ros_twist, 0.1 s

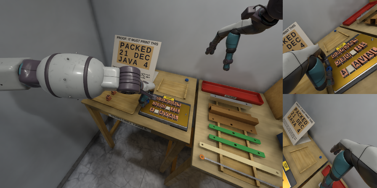R 685 -369 254, 0 0 -100, 100 0 0, 119, tips 21 -14 152, 30 130 154, 6 130 154. L 631 -53 32, 0 0 -100, -86 51 0, 8, tips 23 -37 133, 27 -76 136, 9 -56 78. Base. Head -3 46. Camera 243 -4 494, 70 -3 -72, -5 -100 0

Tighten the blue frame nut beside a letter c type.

right_twist: {linear: {x: 0.000, y: 0.000, z: 0.000}, angular: {x: 0.00, y: 0.00, z: 0.00}}
right_gripper: {position: 0.119}
right_thumb: {thumb_x: 0.000, thumb_y: 0.000, thumb_z: 0.000}
right_index: {index_x: 0.000, index_y: 0.000, index_z: 0.000}
right_middle: {middle_x: 0.000, middle_y: 0.000, middle_z: 0.000}
left_twist: {linear: {x: 0.001, y: -0.008, z: 0.000}, angular: {x: 0.00, y: 0.00, z: -0.13}}
left_gripper: {position: 0.000}
left_thumb: {thumb_x: 0.003, thumb_y: -0.020, thumb_z: -0.010}
left_index: {index_x: 0.001, index_y: 0.020, index_z: -0.010}
left_middle: {middle_x: 0.000, middle_y: 0.000, middle_z: 0.000}
cmd_vel: {linear: {x: 0.000, y: 0.000}, angular: {z: 0.00}}
head: {pan: 0.00, tilt: 0.00}
